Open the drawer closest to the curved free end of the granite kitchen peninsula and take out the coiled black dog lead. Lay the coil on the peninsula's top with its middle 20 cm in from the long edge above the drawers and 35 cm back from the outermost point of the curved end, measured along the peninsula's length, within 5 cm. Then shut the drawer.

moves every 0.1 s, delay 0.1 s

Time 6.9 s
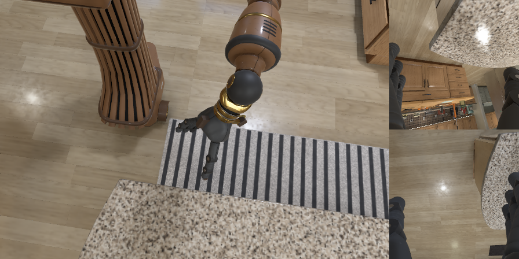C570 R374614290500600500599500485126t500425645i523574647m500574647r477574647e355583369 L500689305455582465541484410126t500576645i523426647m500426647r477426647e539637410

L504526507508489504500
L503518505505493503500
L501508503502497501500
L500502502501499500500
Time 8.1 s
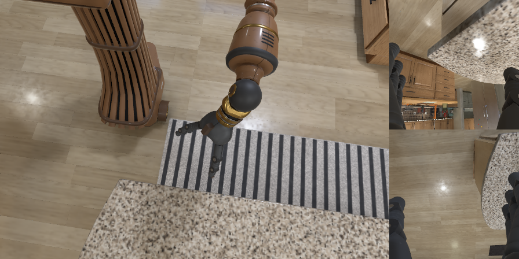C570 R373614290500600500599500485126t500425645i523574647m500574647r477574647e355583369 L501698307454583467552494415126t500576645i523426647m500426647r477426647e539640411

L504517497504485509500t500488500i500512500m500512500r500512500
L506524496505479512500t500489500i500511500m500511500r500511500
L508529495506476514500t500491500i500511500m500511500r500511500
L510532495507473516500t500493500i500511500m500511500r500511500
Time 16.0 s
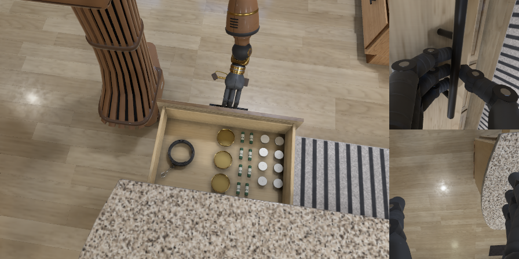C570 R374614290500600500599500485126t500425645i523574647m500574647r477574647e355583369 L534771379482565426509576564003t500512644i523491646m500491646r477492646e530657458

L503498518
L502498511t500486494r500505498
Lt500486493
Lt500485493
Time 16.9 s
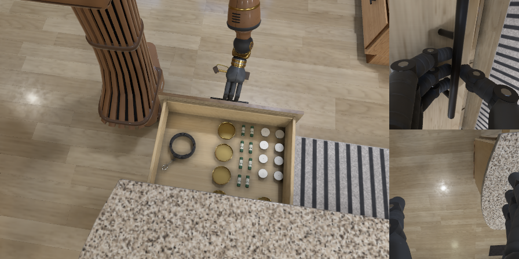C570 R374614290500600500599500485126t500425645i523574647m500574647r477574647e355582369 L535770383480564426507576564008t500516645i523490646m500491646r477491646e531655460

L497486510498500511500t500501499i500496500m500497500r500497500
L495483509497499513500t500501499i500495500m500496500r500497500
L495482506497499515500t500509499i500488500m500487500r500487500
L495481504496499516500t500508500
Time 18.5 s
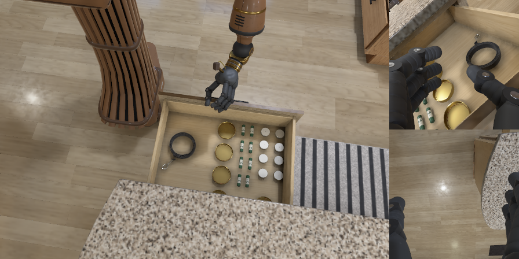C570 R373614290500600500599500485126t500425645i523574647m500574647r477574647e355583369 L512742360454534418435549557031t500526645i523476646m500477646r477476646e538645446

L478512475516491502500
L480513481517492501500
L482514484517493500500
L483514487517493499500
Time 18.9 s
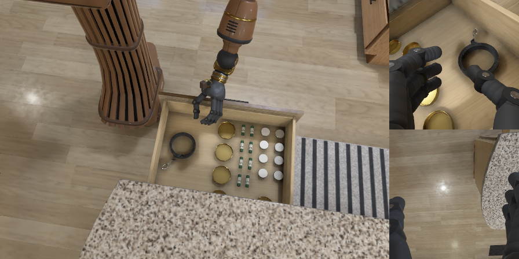C570 R373614290500600500599500485126t500425645i523574647m500574647r477574647e356582369 L503749350464556425425531559032t500526645i523476646m500477646r477476646e538647443

L485514488518494499500
L486514490518495499500
L488513491517495498500
L489512493516496499500
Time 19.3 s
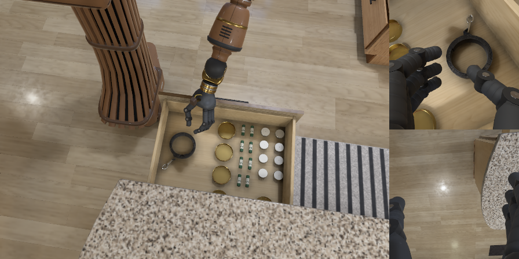C570 R373614290500600500599500485126t500425645i523574647m500574647r477574647e355582369 L497754347470572437421519559032t500526645i523476646m500477646r477476646e536654443

L490511493515497500500
L491509494514499500500
L493507495511500499500
L495505497508500499500
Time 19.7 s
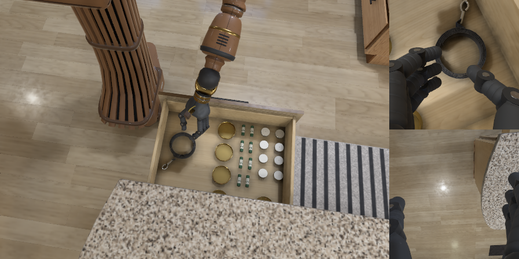C570 R373614290500600500599500485126t500425645i523574647m500574647r477574647e355582369 L493759344472583452420507559032t500526645i523476646m500477646r477476646e530665442

L496504498506500500500
hold
L499500500501500500500
hold
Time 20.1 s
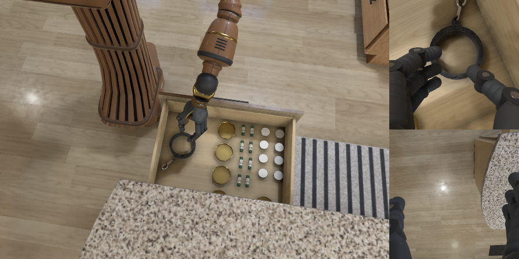C570 R373614290500600500599500485126t500425645i523574647m500574647r477574647e355583369 L492760344472586457420504560032t500526645i523476646m500477646r477476646e528668441

hold
L499504498t500505500i500495500m500495500r500495500
L497509495t500513500i500487500m500486500r500486500
L495511494t500521500i500479500m500479500r500479500
L495510494t500526500i500475500m500474500r500474500
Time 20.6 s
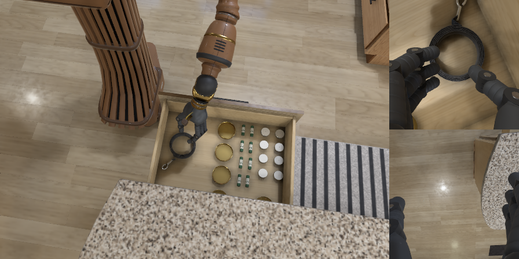C570 R373614290500600500599500485126t500425645i523574647m500574647r477574647e355583369 L491763342472586457420503560047t500533645i523468646m500468646r477468646e524675442

L495510494t500525500i500473500m500473500r500473500
L495510494500501500500t500526500i500475500m500474500r500475500
L496510494i500483500r500483500
L496510494i500491499
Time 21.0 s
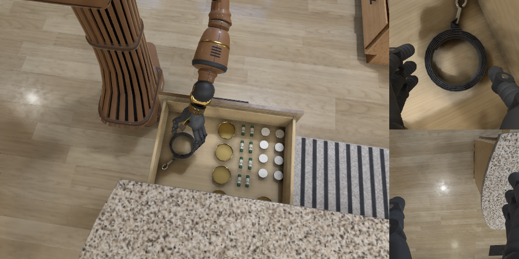C570 R373614290500600500599500485126t500425645i523574647m500574647r477574647e355583369 L489767339471586457420503561109t500562646i523436647m500435647r477436647e518682441

L496511495t500508500r500497500
L497512496t500505500m500499500
L498512498t500503500i500499500
L499513500
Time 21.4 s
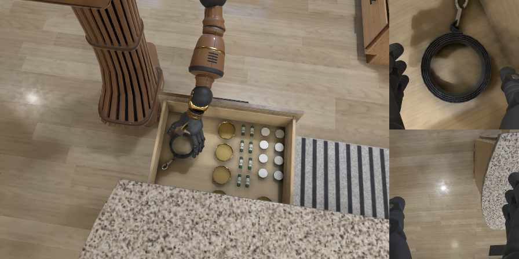C570 R373614290500600500599500485126t500425645i523574647m500574647r477574647e355583369 L487773337471586457421503561124t500572645i523430646m500430647r477430647e512687440

L499511500
L499509500
L500505500
hold
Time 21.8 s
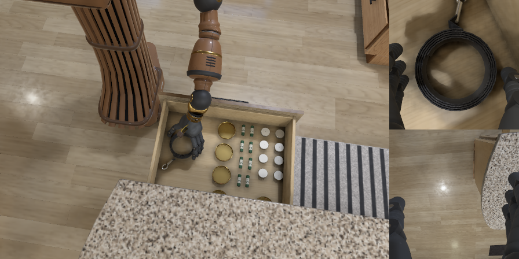C570 R373614290500600500599500485126t500425645i523574647m500574647r477574647e355582369 L487777337471586457420504561125t500572645i523430646m500430647r477430647e509690439

hold
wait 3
L501500500
hold
hold
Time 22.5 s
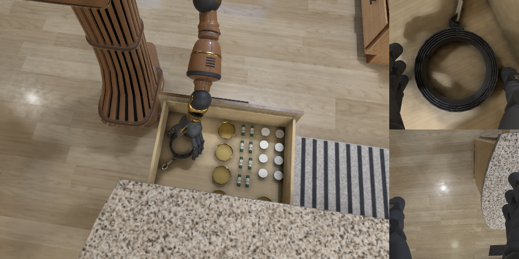C570 R373614290500600500599500485126t500425645i523574647m500574647r477574647e355583369 L487777337472586457420504561125t500572645i523430646m500430647r477430647e510690439

hold
Lt500492500i500509500m500508500r500508500
Lt500488500i500513500m500512500r500511500
Lt500489500i500512500m500511500r500512500
Lt500501500i500511500m500511500r500513500
L499501501t500507500i500505500m500499500r500513501
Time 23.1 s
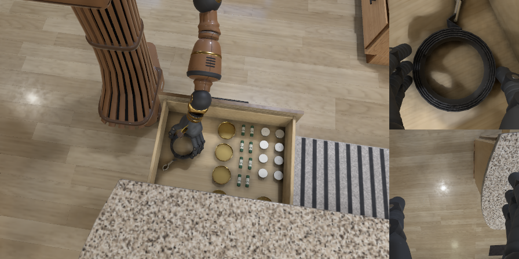C570 R373614290500600500599500485126t500425645i523574647m500574647r477574647e355583369 L488777337472586457421504561107t500563645i523443647m500439646r477437646e510690439

Li500505500r500507501
Lr500507501
R500500500 Lm500498500r500507501
hold
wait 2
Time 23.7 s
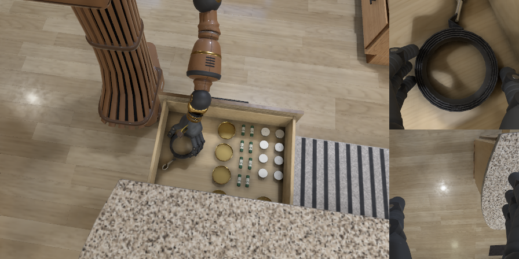C570 R373614290500600500599500485126t500425645i523574647m500574647r477574647e355582369 L488777337472586457421505561115t500570645i523449647m500438647r477442646e510690439

Lr500507501
Lt500493500i500501500m500501500r500503501
Lt500479502i500509500m500509501r500511501
Lt500466502i500516500m500516502r500518502
Lt500462499i500518499m500520502r500524501
L500500500501500501500t500465499m500522502
L500494500t500463497i500511499m500527501r500529500
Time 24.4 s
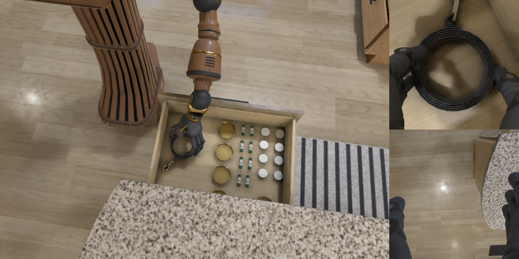C570 R373614290500600500599500485126t500425645i523574647m500574647r477574647e355582369 L487777337472586457421504561104t500559646i523467646m500438647r477441646e510690439

L501486499500498501500m500528500r500530499
L501478498500496501500t500465497i500504499
L501472497500494500500t500469499i500499500m500526501r500528500
L499466494500490500500t500475500i500495501m500519502r500522501
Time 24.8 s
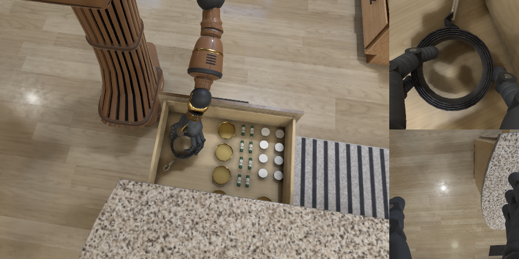C570 R374614290500600500599500485126t500425645i523574647m500574647r477574647e355583369 L488770337473586456418504557103t500559646i523473645m500438646r477442646e515685440

L498462492500487500500t500481501i500492501m500516501r500518501
L498459490500485500500t500487501i500491501m500513501r500516501
L498457490500483501500t500490501i500492500m500511501r500514501
L498457489500483501500t500491501i500494500m500510501r500513501
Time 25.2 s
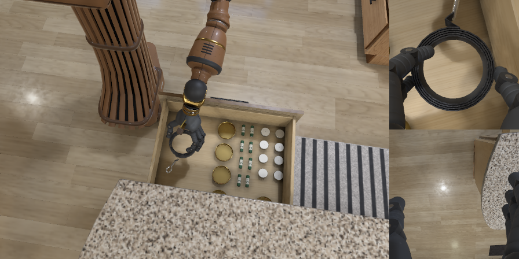C570 R373614290500600500599500485126t500425645i523574647m500574647r477574647e355583369 L488753333483586452408504539105t500561645i523464646m500439646r477442646e524675438

L498457489500483500500t500490501m500511501r500514501
L498458489500483500500t500487501i500499500m500512501
L498459490500484500500t500482502i500503500m500513502r500515501
L498464491500486500500t500479502i500504500m500514502r500516501
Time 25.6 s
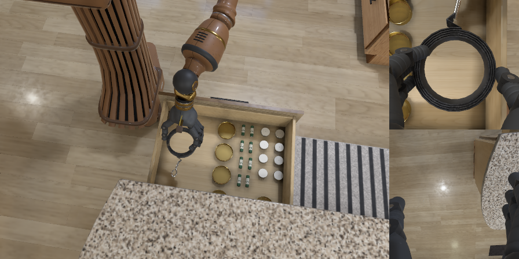C570 R373614290500600500599500485126t500425645i523574647m500574647r477574647e355583369 L487735328496586449401503514105t500562645i523461646m500440646r477443646e530668431

L498470492500488500500t500478502i500505500
L499476494500491500500i500503500m500515501r500517501
L499482496500493500500i500501500
L499490498t500479501i500499500
